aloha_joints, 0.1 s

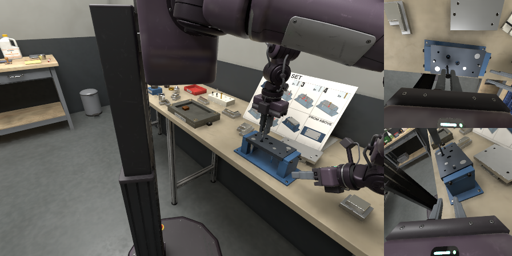R joints 78 41 -130 73 -28 58 -144, 409 -167 66, -39 72 -57, 92 28 -28, 26. L joints 89 13 -110 107 -70 -7 32, 358 0 142, 0 -1 -100, 48 -88 1, 11. Torso joints 916. Base. Camera -7 -592 510, 13 86 -49, 99 -15 1
[1.553, 0.221, -1.927, 1.862, -1.220, -0.126, 0.552, 0.10, 1.358, 0.711, -2.271, 1.271, -0.489, 1.005, -2.512, 0.23, 0.916, 0.000, 0.000, 0.000]

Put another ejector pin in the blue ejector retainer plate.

[1.548, 0.237, -1.929, 1.868, -1.204, -0.131, 0.539, 0.00, 1.358, 0.711, -2.271, 1.271, -0.489, 1.005, -2.513, 0.23, 0.916, 0.000, 0.000, 0.000]
